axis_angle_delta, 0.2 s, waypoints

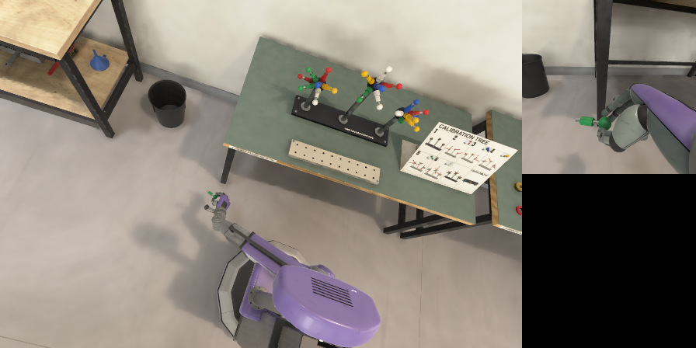R 381 508 340, 26 50 -83, 93 -37 7, 20, tips 15 29 122, 24 65 123, 6 63 125, -9 30 71, -17 31 63. Base. Camera -55 433 1960, 38 -7 -92, 32 -93 20

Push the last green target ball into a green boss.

position: 0.0 0.0 2.2; gripper: 0.5; thumb: 0.0 0.6 -0.1; index: 0.0 0.0 0.0; middle: 0.0 -0.6 -0.2; ring: 0.0 0.0 -0.1; little: 0.1 0.0 0.1
base: 0.0 0.0 0.0
